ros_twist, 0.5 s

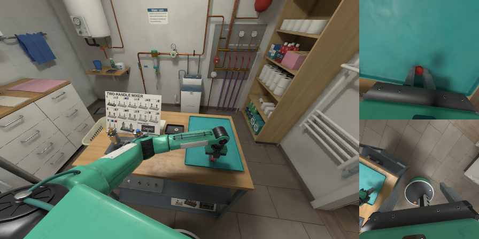R 420 -422 1141, 0 0 -100, -57 -82 0, 110. L 573 -21 840, 0 0 -100, 27 -96 0, 21. Base. Camera 135 27 1488, 71 27 -65, 35 -94 0

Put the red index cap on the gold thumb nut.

right_twist: {linear: {x: 0.000, y: 0.000, z: 0.000}, angular: {x: 0.00, y: 0.00, z: 0.00}}
right_gripper: {position: 0.110}
left_twist: {linear: {x: 0.001, y: -0.001, z: 0.037}, angular: {x: 0.00, y: 0.00, z: 0.00}}
left_gripper: {position: 0.016}
cmd_vel: {linear: {x: 0.000, y: 0.000}, angular: {z: 0.000}}
